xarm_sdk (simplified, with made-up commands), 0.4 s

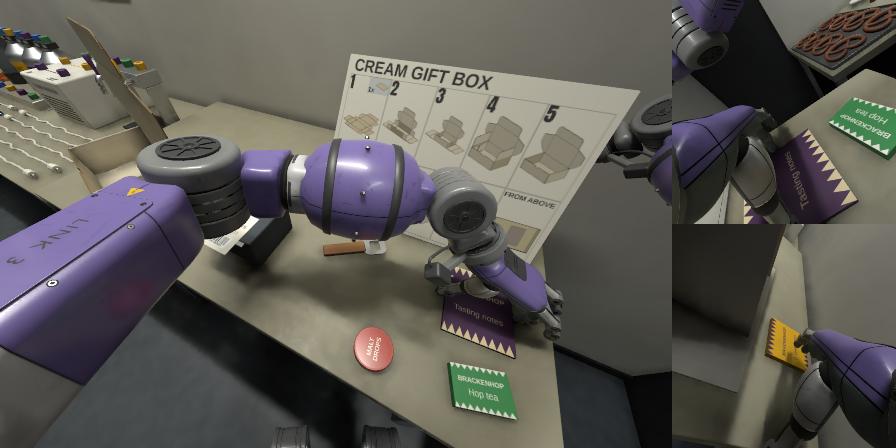R 611 -437 23, 11 -5 -99, 65 76 3, 96, tips 15 -37 106, 21 130 107, 4 131 108, -13 130 105. L 319 -245 11, -5 -10 -99, 42 90 -11, 96, tips 7 25 117, 21 -124 112, 4 -92 126, -12 -125 109. Base. Head 0 50. Camera 195 0 379, 64 0 -76, 0 -100 0
right.set_servo_cartesian([611.1, -437.4, 23.5, 178.2, 6.9, 139.4])
right.set_gripper_position(850)
right.move_thumb(15.0, -36.7, 106.2)
right.move_index(21.0, 129.8, 106.8)
right.move_middle(3.9, 130.5, 108.1)
right.move_ring(-12.5, 130.5, 104.8)
left.set_servo_cartesian([318.6, -244.8, 11.3, -173.9, -0.1, 154.8])
left.set_gripper_position(850)
left.move_thumb(7.5, 25.1, 116.5)
left.move_index(20.7, -123.8, 112.4)
left.move_middle(3.6, -91.8, 125.7)
left.move_ring(-12.4, -124.5, 109.3)
base.move(0.0, 0.0, 0.0)
head.move(-0.1, 49.9)

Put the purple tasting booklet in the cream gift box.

right.set_servo_cartesian([611.1, -437.7, 22.9, 178.2, 6.9, 139.4])
right.move_thumb(14.4, -36.6, 106.1)
right.move_index(20.9, 129.3, 107.2)
right.move_middle(3.7, 130.0, 107.9)
right.move_ring(-12.5, 129.9, 104.7)
left.set_servo_cartesian([318.7, -245.5, 10.0, -173.7, -0.1, 154.7])
left.set_gripper_position(819)
left.move_thumb(-6.8, -5.7, 121.8)
left.move_index(20.7, -123.9, 112.4)
left.move_middle(4.7, -86.0, 124.7)
base.move(0.0, -0.2, 0.0)
head.move(0.1, 49.9)
